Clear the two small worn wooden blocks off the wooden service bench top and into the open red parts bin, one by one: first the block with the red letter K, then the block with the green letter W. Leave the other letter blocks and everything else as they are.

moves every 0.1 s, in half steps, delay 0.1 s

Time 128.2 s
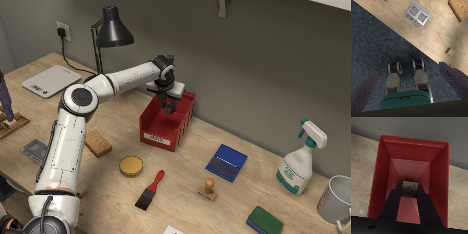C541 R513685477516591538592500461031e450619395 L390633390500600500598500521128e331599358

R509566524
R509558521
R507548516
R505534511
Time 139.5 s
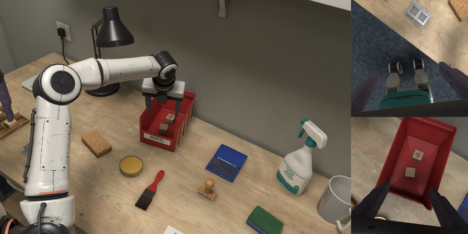C541 R505668452505594535599500485087e444596382 L390633390500600500598500521128e331599359

R475460438
R480476453
R488488470
R495496486
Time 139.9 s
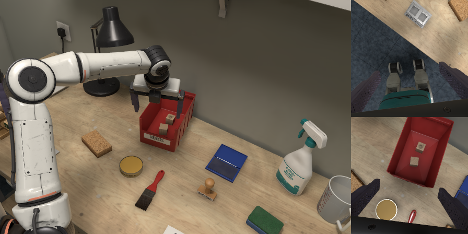C541 R500659439505593535599500485127e435589373 L390633390500600500598500521128e331599359

hold
hold
hold
hold
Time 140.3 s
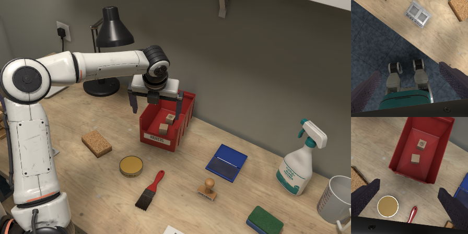C541 R499658437505594535599500485127e434588372 L390633390500600500598500521128e331599359

hold
hold
hold
hold
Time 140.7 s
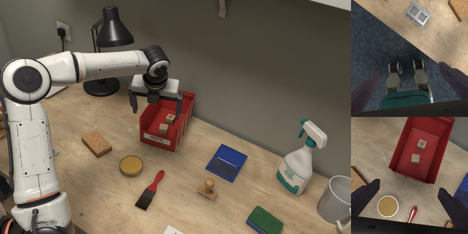C541 R500658437505594535599500485127e434588372 L390633390500600500598500521128e331599358

hold
hold
hold
hold
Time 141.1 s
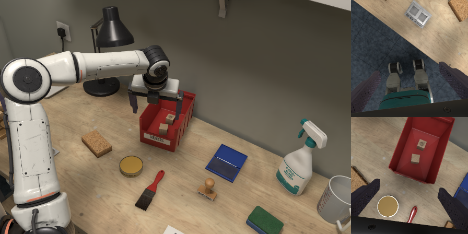C541 R500658437505594535599500485127e434588372 L390633390500600500598500521128e331599358

done
